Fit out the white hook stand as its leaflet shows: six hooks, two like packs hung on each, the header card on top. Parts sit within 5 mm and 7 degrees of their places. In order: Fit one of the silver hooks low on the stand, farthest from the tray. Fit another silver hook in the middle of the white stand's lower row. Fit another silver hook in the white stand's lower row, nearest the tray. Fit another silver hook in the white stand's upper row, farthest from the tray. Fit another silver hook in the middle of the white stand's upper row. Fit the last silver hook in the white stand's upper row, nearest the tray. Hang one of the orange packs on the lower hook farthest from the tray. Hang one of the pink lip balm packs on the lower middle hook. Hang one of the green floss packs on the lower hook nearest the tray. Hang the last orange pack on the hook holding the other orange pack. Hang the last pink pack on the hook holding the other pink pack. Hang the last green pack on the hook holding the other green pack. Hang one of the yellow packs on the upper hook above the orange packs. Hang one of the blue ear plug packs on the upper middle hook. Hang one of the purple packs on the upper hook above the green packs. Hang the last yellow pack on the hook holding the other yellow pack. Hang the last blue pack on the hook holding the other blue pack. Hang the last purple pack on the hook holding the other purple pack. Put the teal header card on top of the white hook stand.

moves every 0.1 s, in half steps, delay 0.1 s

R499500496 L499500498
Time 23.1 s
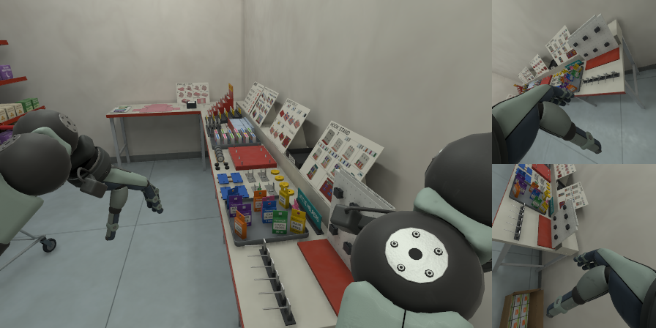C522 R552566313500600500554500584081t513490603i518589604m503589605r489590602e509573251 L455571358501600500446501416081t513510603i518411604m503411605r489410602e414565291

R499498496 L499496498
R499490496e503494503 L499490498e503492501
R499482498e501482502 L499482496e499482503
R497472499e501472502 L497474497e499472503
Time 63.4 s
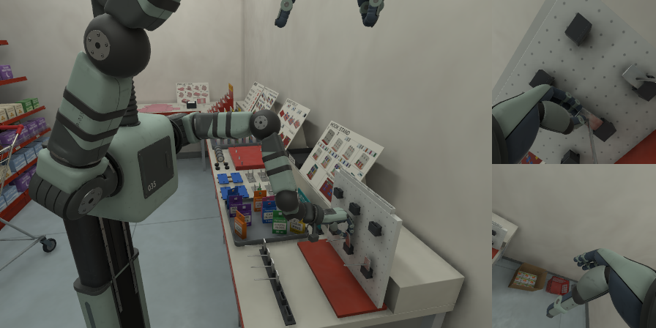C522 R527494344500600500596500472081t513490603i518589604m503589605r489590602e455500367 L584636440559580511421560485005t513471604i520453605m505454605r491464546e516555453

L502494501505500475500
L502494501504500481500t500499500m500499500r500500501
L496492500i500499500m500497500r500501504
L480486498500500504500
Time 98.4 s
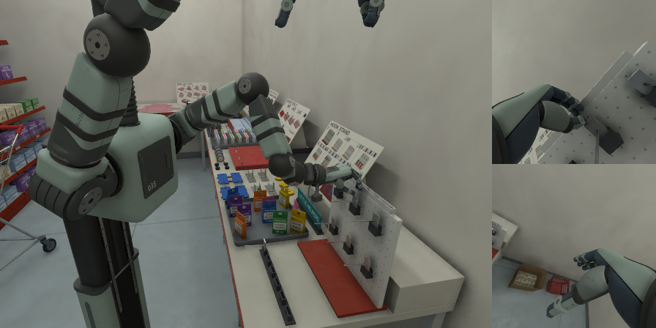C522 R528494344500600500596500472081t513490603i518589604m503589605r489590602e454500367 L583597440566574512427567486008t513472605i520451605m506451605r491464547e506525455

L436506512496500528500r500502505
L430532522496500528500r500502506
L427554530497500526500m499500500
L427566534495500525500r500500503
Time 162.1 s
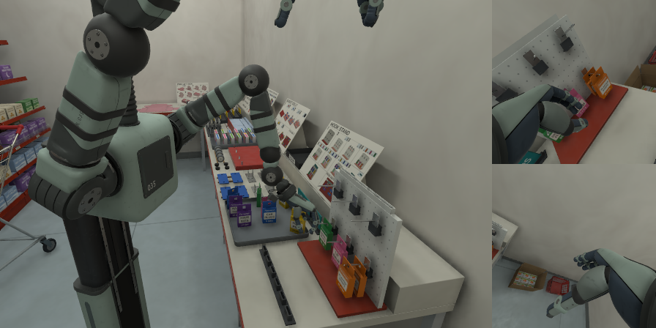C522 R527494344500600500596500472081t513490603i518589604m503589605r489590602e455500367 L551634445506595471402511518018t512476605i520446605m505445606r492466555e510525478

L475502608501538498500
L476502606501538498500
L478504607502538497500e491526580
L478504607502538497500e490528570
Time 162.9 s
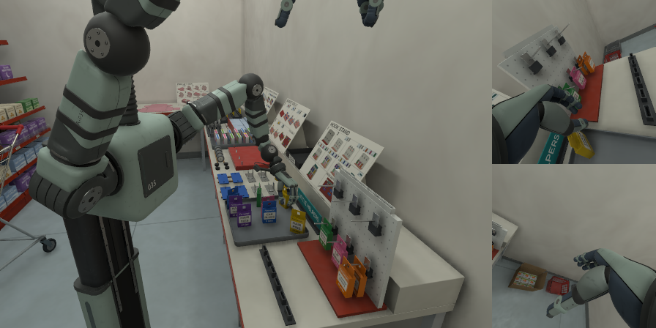C522 R527494344500600500596500472081t513490603i518589604m503589605r489590602e454500368 L540636492493596473426513566018t512476605i520446605m505445606r492466555e506536514

L474502605501536498500
L473502602501534498500
L477504595501532498500
L480510583501530498500e455560566
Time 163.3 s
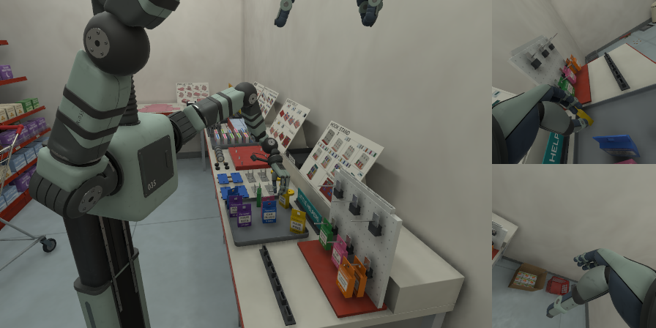C522 R527493344500600500596500472081t513490603i518589604m503589605r489590602e454500367 L535637515488596476446513583018t512476605i520446605m505445606r492466555e499546527

L485520554501524498500
L492524526501516498500
L496516507500510500500
hold
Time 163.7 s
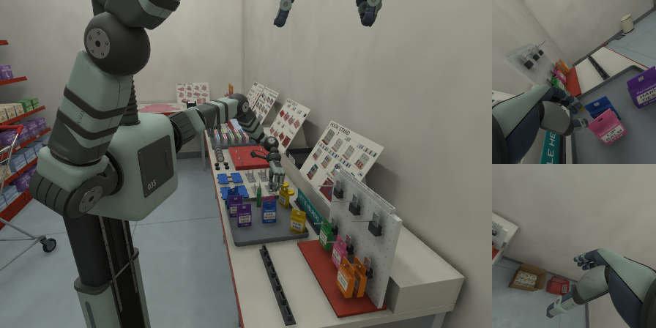C522 R527493344500600500596500472081t513490603i518589604m503589605r489590602e455500367 L533642526485597479460514591018t512476605i520446605m505445606r492466555e494556534

hold
hold
hold
hold
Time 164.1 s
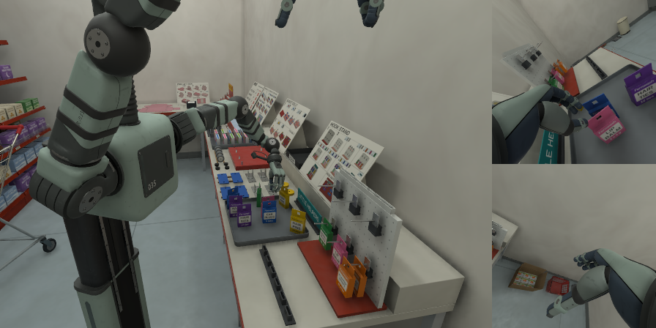C522 R527494344500600500596500472081t513490603i518589604m503589605r489590602e454500367 L533642526484596479461514591018t512476605i520446605m505445606r492466555e494556534

L496498495
hold
L496496495
L497496498
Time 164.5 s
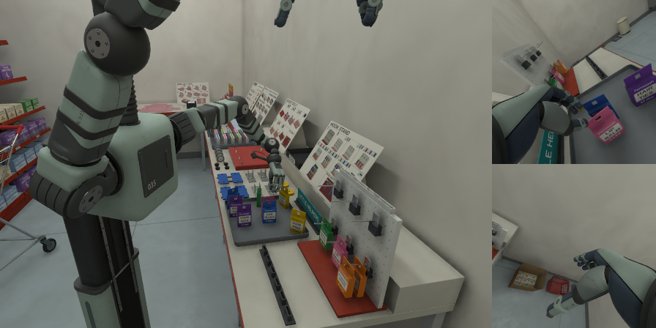C522 R527494344500600500596500472081t513490603i518589604m503589605r489590602e455500367 L533642525484596479460514591018t512476605i520446605m505445606r492466555e494556534

hold
hold
L497518498
L495536497501498498500
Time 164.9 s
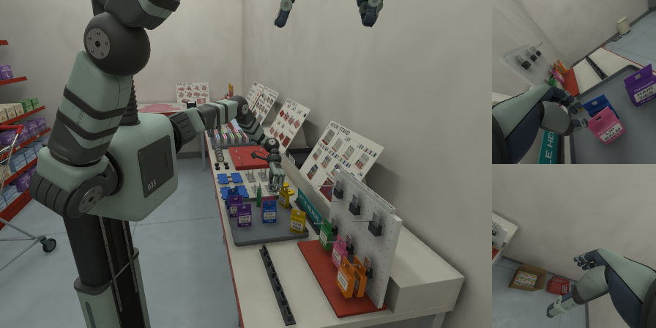C522 R527493344500600500596500472081t513490603i518589604m503589605r489590602e454500367 L533643525484596479461514591018t512476605i520446605m505445606r492466555e494557534

L494542499
L497534498
L498520499500500500500
hold
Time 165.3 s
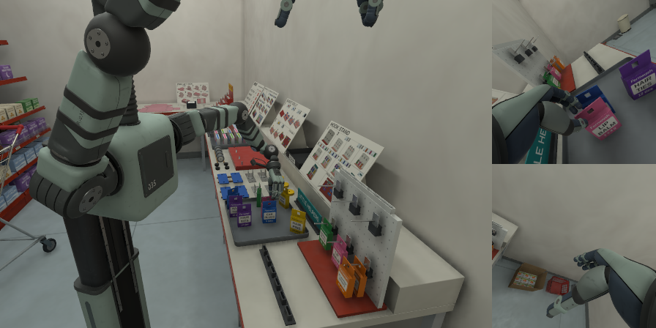C522 R527494344500600500596500472081t513490603i518589604m503589605r489590602e455500367 L533651525485596479460514591018t512476605i520446605m505445606r492466555e494563535

L497498498
hold
Lt501496500i500502500m500502500
Lt501492500i500506500m500506500
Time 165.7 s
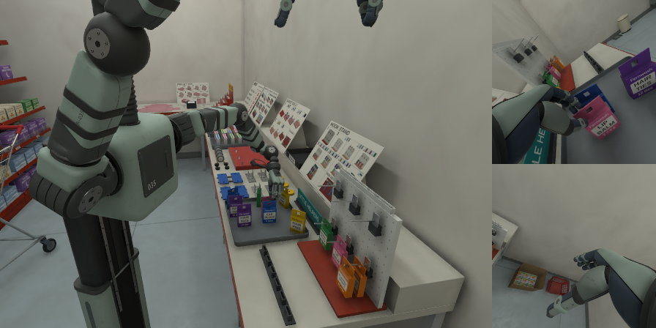C522 R527494344500600500596500472081t513490603i518589604m503589605r489590602e454500367 L533651525485596479460514591017t512475605i520446605m505446606r492466555e494563535

hold
Lt500493500i500506500m500506500
Lt500494500i500506500m500506500
Lt500495500i500506500m500506500
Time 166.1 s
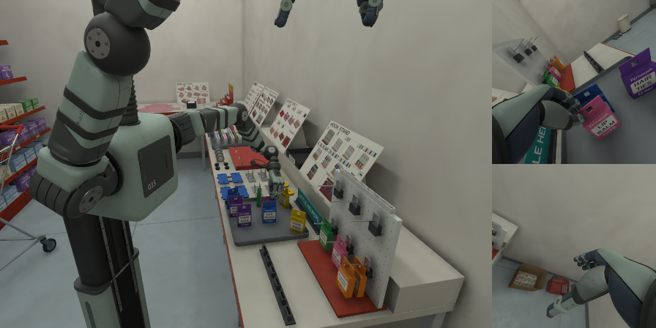C522 R527494344500600500596500472081t513490603i518589604m503589605r489590602e454500367 L533651525485596479460514591001t513467605i520453606m505453606r492466555e494563535

Lt500496498i500503499m500502499
Lt501490496i499504498m499503498r500500499
Lt501484493i498505497m499505496r500500497
Li498506497m499507496
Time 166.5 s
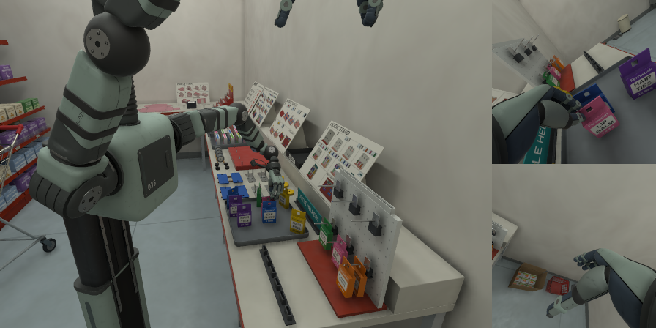C522 R527494344500600500596500472081t513490603i518589604m503589605r489590602e455500367 L533651525485596479460514591000t513465604i520455606m505454605r492466554e494563535

Lt502485494i498507497
L497492498t502487495m500506497r500500498
L497472498t502489496i499506498m500505498r500500498
L498448496t501491497i499505498r500500498
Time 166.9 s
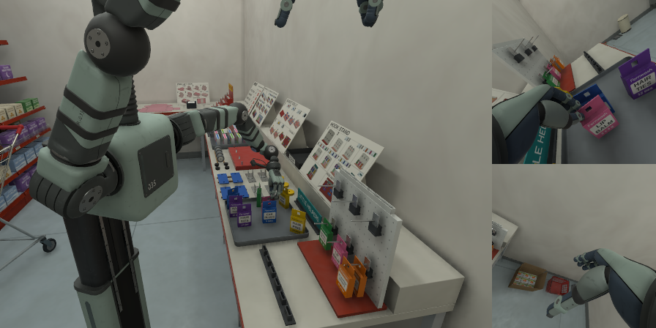C522 R527494344500600500596500472081t513490603i518589604m503589605r489590602e454500367 L533649526485597479460514591000t513464604i520454605m505454605r492466551e494561535

L498422496t501492497m500504498r500500498
L496404495r500499498
L497394489500498500500t501492498i499504499e488414489
L501400478499490502500t501493498r500499499
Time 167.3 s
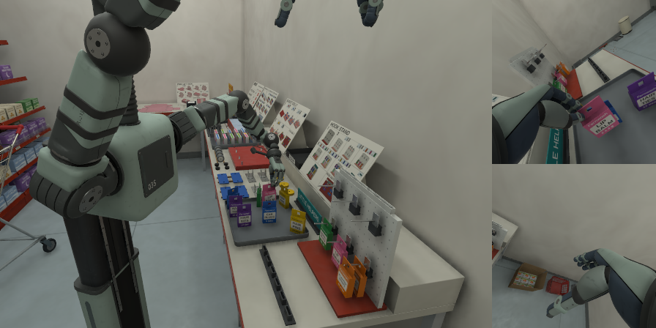C522 R527494344500600500596500472081t513490603i518589604m503589605r489590602e454500367 L533630525485597479459514590000t512465605i520455605m505454605r492466549e494545532

L512434442499472502500m500503499r500499499
L521472408499456502500
L525490392501448503500
L525494392501446503500r500500501
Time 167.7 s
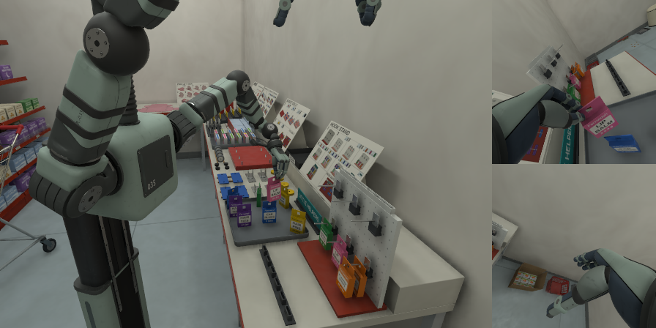C522 R527494344500600500596500472081t513490603i518589604m503589605r489590602e455500367 L538621508491596475435513575000t513465605i520455606m506454606r492465548e497528519

L525494392501444503500
L522496393501444503500
L522498393500444500500
L524500394500446500500
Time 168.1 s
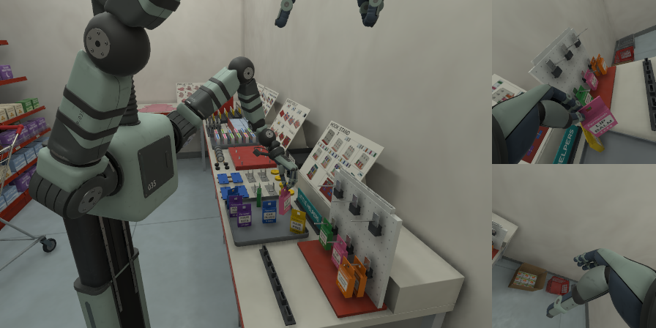C522 R527493344500600500596500472081t513490603i518589604m503589605r489590602e454500368 L544621485500596473410512542000t513465605i520455606m506454606r492465549e499518503

L526506395502448501500
L528514399502452501500
L531526410500462500500
L534538420500470500500
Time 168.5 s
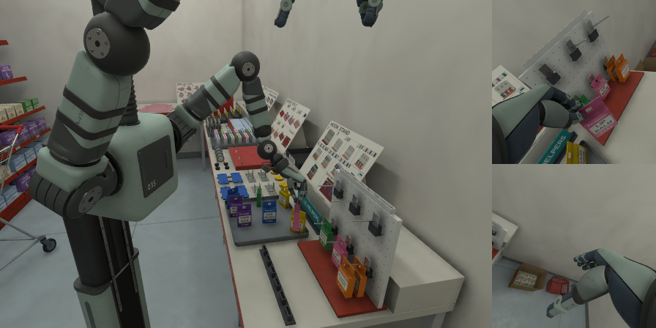C522 R527494344500600500596500472081t513490603i518589604m503589605r489590602e454500368 L551625464508596475401511510000t513465605i520455606m506454606r492465549e504516478

L536544429500476500500
L539546432498478499500
L536546438498480499500
L534546441500482500500
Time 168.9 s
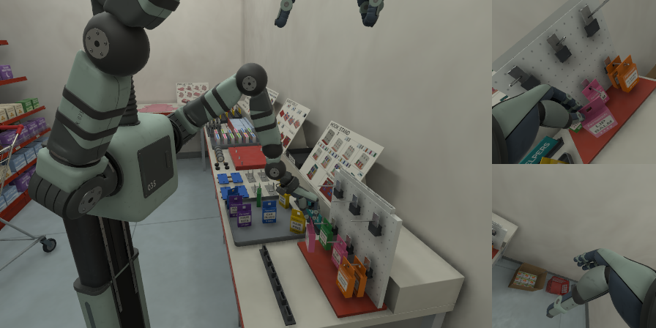C522 R527493344500600500596500472081t513490603i518589604m503589605r489590602e454500368 L559635449512596476401511494000t513465605i520455606m506454606r492465549e507525458

L528536451500484500500
L519524463500488500500
L508512482
hold
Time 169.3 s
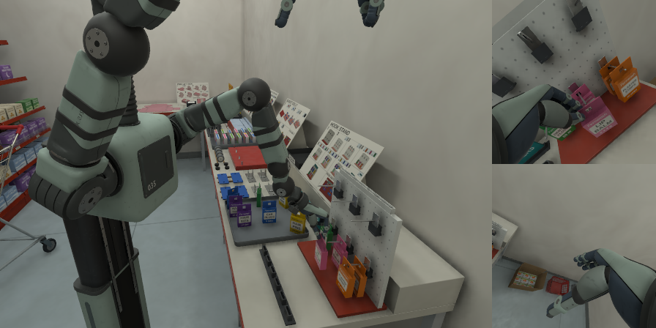C522 R527494343500600500596500472081t513490603i518589604m503589605r489590602e454500368 L564641440514596477402511485000t513465605i520455606m506454606r492465549e508532451

Lt501494498i499503499
Lm499504498
hold
hold
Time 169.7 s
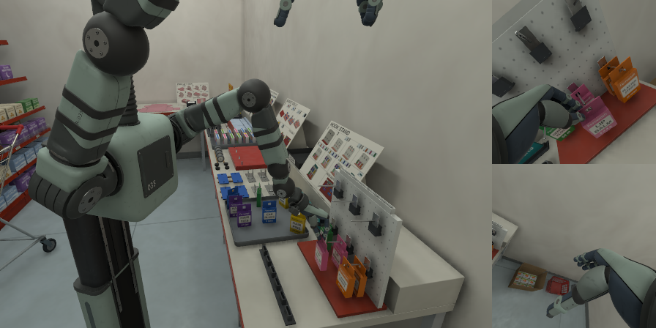C522 R527493344500600500596500472081t513490603i518589604m503589605r489590602e454500368 L564641441514596477402511485000t513465605i520454606m505454605r492465549e508532451

L501500503
hold
hold
hold
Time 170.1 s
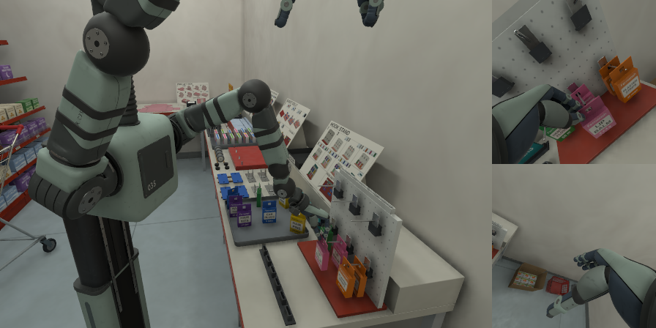C522 R527494344500600500596500472081t513490603i518589604m503589605r489590602e454500368 L565641441514596477402511485000t513465605i520454606m505454605r492465549e509532451

L504500505495492501500
L512502507489488503500
L519502506492492502500
L525502505
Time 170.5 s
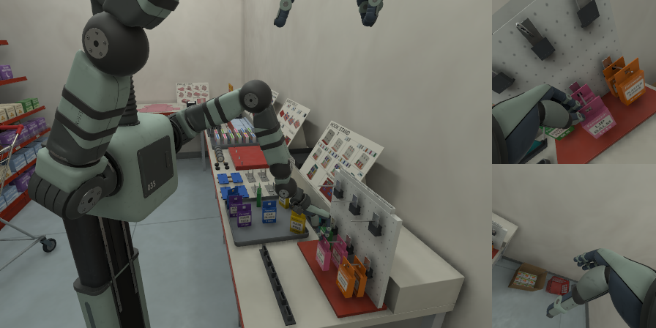C522 R527493344500600500596500472081t513490603i518589604m503589605r489590602e454500368 L567641442514595473402508480000t513465605i520454606m505454605r492465549e510533453

L520506505
L514508504
L507504500
hold
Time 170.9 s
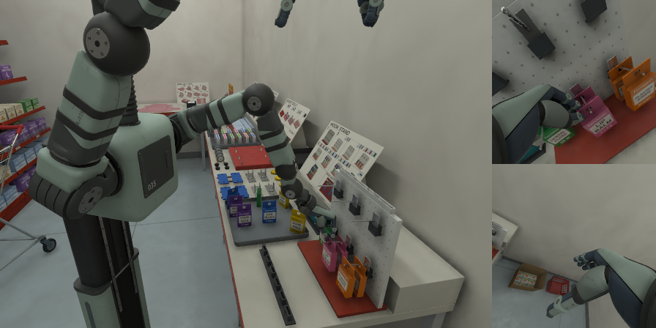C522 R527494344500600500596500472081t513490603i518589604m503589605r489590602e454500368 L571643442514595473402508480000t513465605i519454606m505454605r492465549e512535454

hold
L497498501
Lt501501500i500499500m500499500
hold
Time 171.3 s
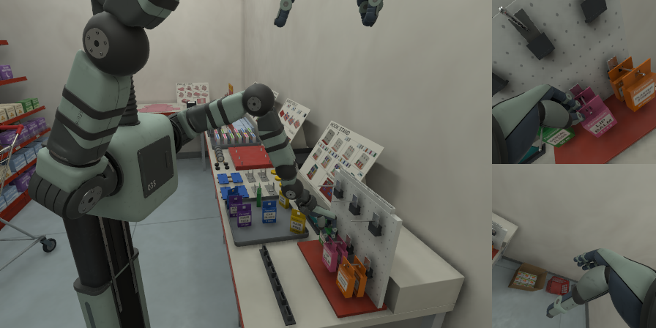C522 R527493344500600500596500472081t513490603i518589604m503589605r489590602e454500368 L571643442514595473402508480000t513466605i520454606m505454605r492465549e512535454

Lt502501500i500499500m501499500
Lt502501500i500499500m501499500
Li500499500m500499500
Lt500501500i500499500m500498500
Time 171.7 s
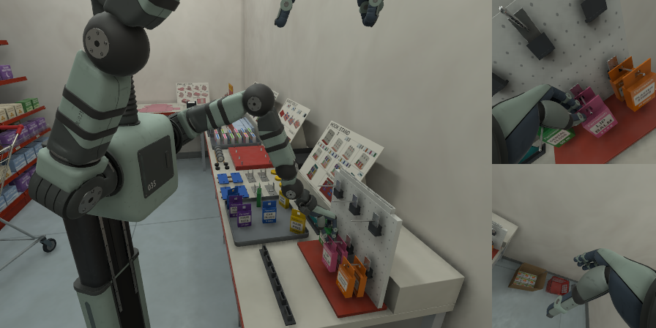C522 R527494344500600500596500472081t513490603i518589604m503589605r489590602e454500368 L571643442514595473402508480002t515467605i520453606m506453605r492465549e512535454

Lt499501499i500499500
Li500499500m500498500
Lt499501499i500499500
Lt499502500i500499500m500498500
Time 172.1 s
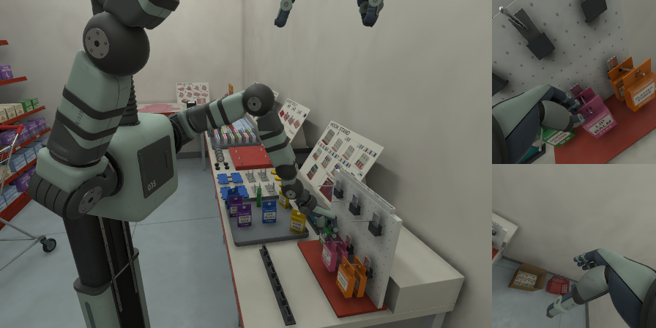C522 R527494344500600500596500472081t513490603i518589604m503589605r489590602e454500368 L571643442514595473402508480005t514468604i520451606m506450605r492465549e512535454

Lt499503500i500499500
Lt499504500i500499500
Li500499500m499498500
Li500498500m500499500r500502506
L497490501t500504501i500495500m500497500
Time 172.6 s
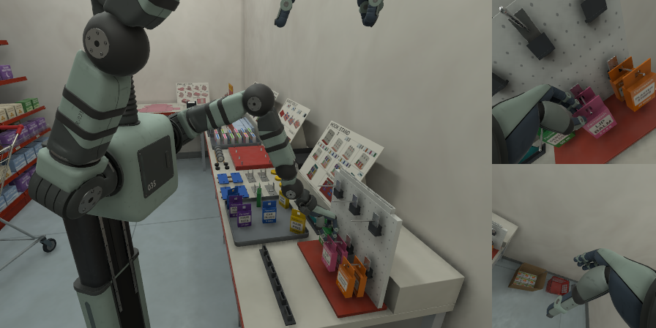C522 R527494344500600500596500472081t513490603i518589604m503589605r489590602e454500368 L571643442514595473402508480011t513472604i520450606m505448605r492465549e512535454

L497480501r500501505
L498470499
L493462500t500501500m500499500
L469462498
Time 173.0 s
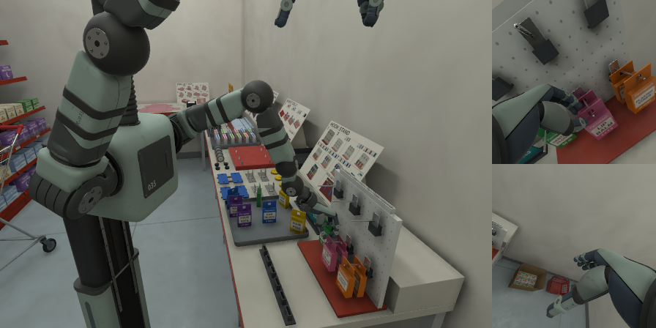C522 R527494344500600500596500472081t513490603i518589604m503589605r489590602e454500368 L571638442514595473402508479017t513476605i520446606m505446605r492466555e509531455

L441468498
L419478516
L413488540
L424498567500502500500
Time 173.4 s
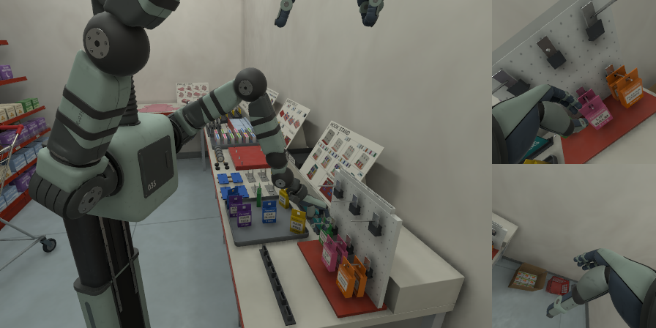C522 R527494344500600500596500472081t513490603i518589604m503589605r489590602e454500368 L558633444514595473402509480018t513476605i520445606m505446605r492466555e505522455

L444502585501506498500
L460504597501506498500
L467504601500506500500
L469504602500508500500
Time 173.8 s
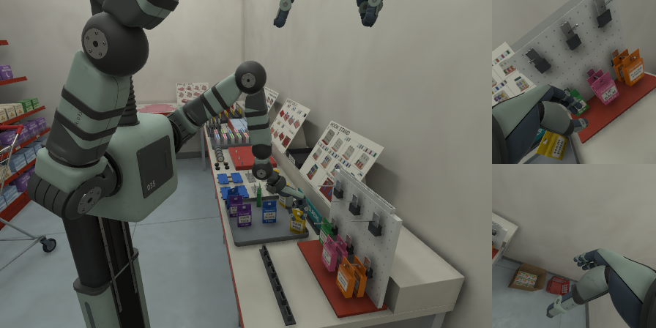C522 R527494344500600500596500472081t513490603i518589604m503589605r489590602e454500368 L547633463514595474402510483018t513476605i520445606m505446605r492466555e508521474

L469504602501508498500
L470504600502508497500
L470502600504508498500
L470502600503508499500
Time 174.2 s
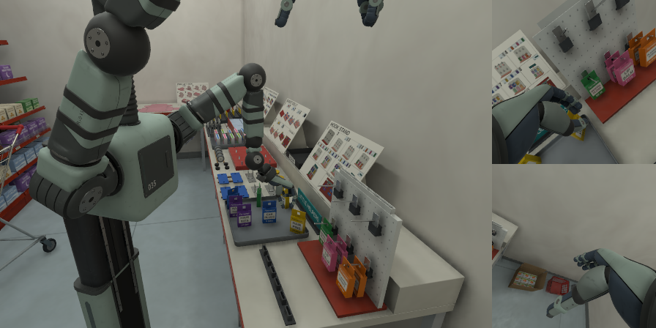C522 R527493344500600500596500472081t513490603i518589604m503589605r489590602e454500368 L540635485513596474401511488018t513476605i520445606m505446605r492466555e506525502

L469502598501508498500
L469504598501508498500
L471504599503508499500
L470502600504508498500
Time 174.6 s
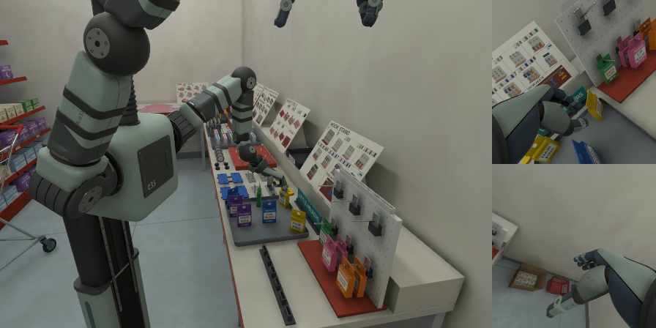C522 R527494344500600500596500472081t513490603i518589604m503589605r489590602e454500367 L534636507512596474401511494018t513476605i520445606m505446605r492466555e499529518

L470502600502506497500
L470502600501506498500
L470502600503506499500
L467502601503506499500
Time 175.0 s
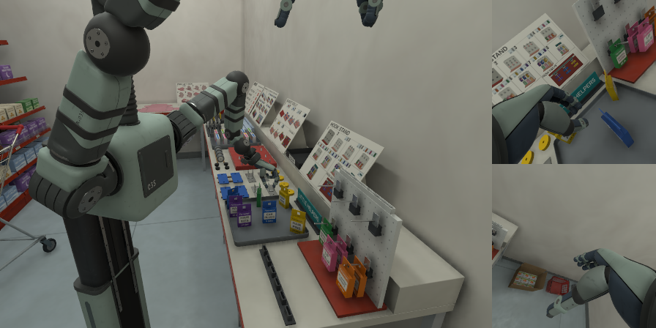C522 R527493344500600500596500472081t513490603i518589604m503589605r489590602e454500367 L528636529512596475401512499018t513476605i520445606m505446605r492466555e493534528

L468502599502506497500
L472504592502506497500
L475508580501504498500
L482518552503504499500
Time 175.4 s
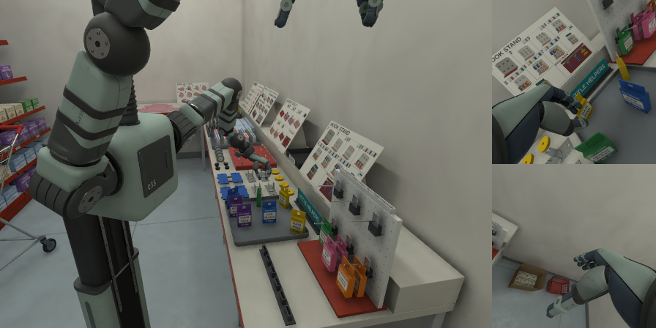C522 R527493344500600500596500472081t513490603i518589604m503589605r489590602e455500367 L522638550512596476401513504018t513476605i520445606m505446605r492466555e486542537

L491526525
L496518507
L497506501
hold
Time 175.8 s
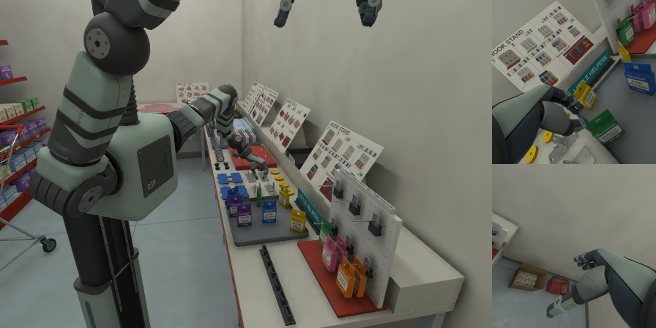C522 R527494344500600500596500472081t513490603i518589604m503589605r489590602e455500367 L520642555512597477401513506018t513476605i520445606m505446605r492466555e484546540

hold
hold
hold
L497498498
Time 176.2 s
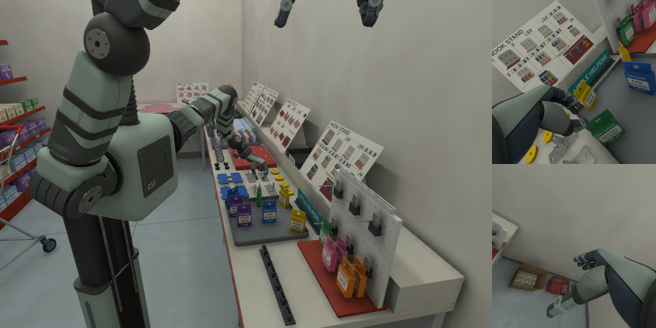C522 R527494344500600500596500472081t513490603i518589604m503589605r489590602e455500367 L520642555512597477401513506018t513476605i520445606m505446605r492466555e484546540

L496496495500502500500
hold
hold
hold
